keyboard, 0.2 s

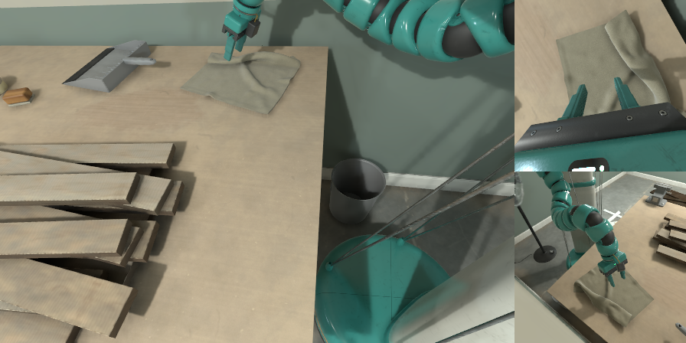R -106 402 762, -39 91 15, 48 6 87, 50. Camera 1318, -7 79 61, 100 9 0

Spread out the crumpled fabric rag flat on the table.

> d16 f1 s30 k2 e7 j1
